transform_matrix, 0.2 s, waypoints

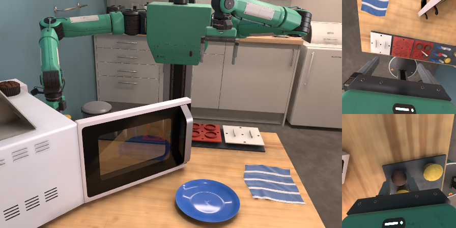R 566 -482 33, 0 1 -100, -100 -1 0, 41. L 548 182 359, 0 0 -100, 0 -100 0, 110. Base. Camera 1708 94 634, -91 -7 -41, -9 100 4
right matrix: 0.010 -1.000 0.003 0.566 -1.000 -0.010 0.007 -0.482 -0.007 -0.003 -1.000 0.033; gripper: 0.041
left matrix: 1.000 0.001 -0.002 0.548 0.001 -1.000 0.001 0.182 -0.002 -0.001 -1.000 0.359; gripper: 0.110
base: 0.000 0.000 0.000

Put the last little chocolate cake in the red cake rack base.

right matrix: 0.010 -1.000 0.004 0.564 -1.000 -0.010 0.007 -0.475 -0.007 -0.004 -1.000 0.055; gripper: 0.038
left matrix: 1.000 0.001 -0.002 0.548 0.001 -1.000 0.000 0.182 -0.002 0.000 -1.000 0.359
